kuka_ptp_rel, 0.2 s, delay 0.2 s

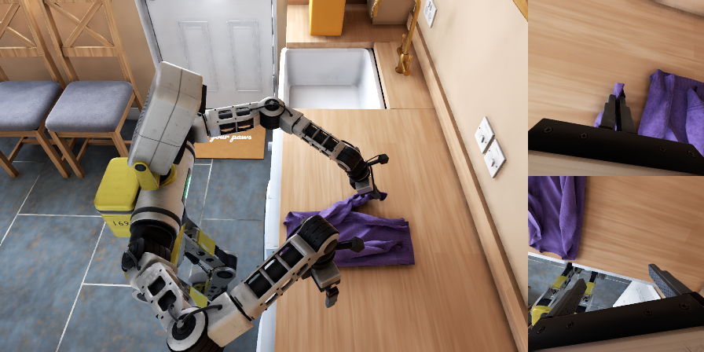R joints 125 49 -103 90 -68 100 -166, 457 -257 1153, 5 3 -100, 46 -89 0, 110. L joints 90 20 -101 59 73 -55 46, 688 147 950, 55 -1 -83, -2 -100 0, 5. Torso joints 417. Base. Camera 387 -644 1998, -6 64 -77, 100 4 -4

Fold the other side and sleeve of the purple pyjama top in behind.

L: PTP_REL {A1 1.50, A2 -0.41, A3 0.71, A4 2.05, A5 -0.91, A6 -1.25, A7 1.65}
L: GRIP(6.6)
